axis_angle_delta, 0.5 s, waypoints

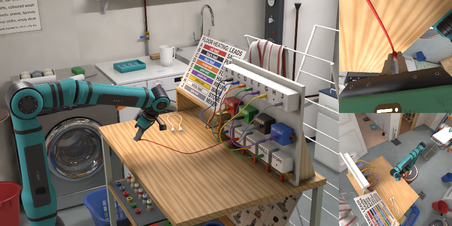R 526 41 73, -27 42 -87, -85 -53 0, 13. Camera -379 -1627 932, 50 78 -37, 83 -56 -4

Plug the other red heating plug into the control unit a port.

position: 7.1 -3.6 7.5; rotation: -0.01 -0.01 -1.00 32.0; gripper: 0.0
